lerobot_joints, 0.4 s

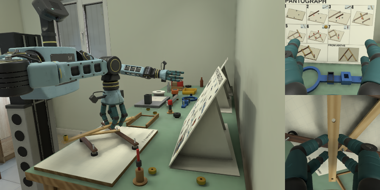R joints 82 56 -84 117 -94 92 92, 422 -193 69, 0 0 -100, -85 52 0, 11, tips 19 -12 130, 19 15 131, -19 14 130, -19 -13 130. L joints 27 77 -36 89 -151 -2 -41, 645 464 165, 98 -14 -12, -14 -99 0, 112, tips 19 66 131, 19 -66 131, -19 -66 131, -19 66 131. Torso joints 608. Base. Camera 701 -894 326, -22 95 -20, 98 21 -5
{"right_j1.pos": 82.2, "right_j2.pos": 55.6, "right_j3.pos": -83.7, "right_j4.pos": 116.8, "right_j5.pos": -94.2, "right_j6.pos": 91.6, "right_j7.pos": 92.3, "right_grip.pos": 10, "right_thumb_x.pos": 18.7, "right_thumb_y.pos": -12.3, "right_thumb_z.pos": 129.9, "right_index_x.pos": 18.6, "right_index_y.pos": 14.9, "right_index_z.pos": 130.6, "right_middle_x.pos": -18.6, "right_middle_y.pos": 14.0, "right_middle_z.pos": 130.2, "right_ring_x.pos": -18.6, "right_ring_y.pos": -13.4, "right_ring_z.pos": 130.0, "left_j1.pos": 26.6, "left_j2.pos": 76.9, "left_j3.pos": -35.6, "left_j4.pos": 88.7, "left_j5.pos": -150.6, "left_j6.pos": -2.2, "left_j7.pos": -41.2, "left_grip.pos": 100, "left_thumb_x.pos": 18.6, "left_thumb_y.pos": 66.1, "left_thumb_z.pos": 131.0, "left_index_x.pos": 18.6, "left_index_y.pos": -66.1, "left_index_z.pos": 131.0, "left_middle_x.pos": -18.6, "left_middle_y.pos": -66.1, "left_middle_z.pos": 131.0, "left_ring_x.pos": -18.6, "left_ring_y.pos": 66.1, "left_ring_z.pos": 131.0, "t1.pos": 607.9, "forward.pos": 0.0, "left.pos": 0.0, "turn_left.pos": 0.0}

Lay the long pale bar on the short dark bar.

{"right_j1.pos": 82.4, "right_j2.pos": 62.4, "right_j3.pos": -84.3, "right_j4.pos": 116.9, "right_j5.pos": -93.9, "right_j6.pos": 90.9, "right_j7.pos": 105.3, "right_grip.pos": 0, "right_thumb_x.pos": 18.6, "right_thumb_y.pos": 10.7, "right_thumb_z.pos": 117.8, "right_index_x.pos": 18.6, "right_index_y.pos": -22.1, "right_index_z.pos": 105.7, "right_middle_x.pos": -18.6, "right_middle_y.pos": -21.6, "right_middle_z.pos": 106.0, "right_ring_x.pos": -18.6, "right_ring_y.pos": 21.3, "right_ring_z.pos": 106.9, "left_j1.pos": 26.2, "left_j2.pos": 76.6, "left_j3.pos": -35.2, "left_j4.pos": 88.5, "left_j5.pos": -150.7, "left_j6.pos": -2.2, "left_j7.pos": -41.4, "left_grip.pos": 100, "left_thumb_x.pos": 18.6, "left_thumb_y.pos": 66.1, "left_thumb_z.pos": 131.0, "left_index_x.pos": 18.6, "left_index_y.pos": -66.1, "left_index_z.pos": 131.0, "left_middle_x.pos": -18.6, "left_middle_y.pos": -66.1, "left_middle_z.pos": 131.0, "left_ring_x.pos": -18.6, "left_ring_y.pos": 66.2, "left_ring_z.pos": 131.0, "t1.pos": 609.4, "forward.pos": 0.0, "left.pos": 0.0, "turn_left.pos": 0.0}
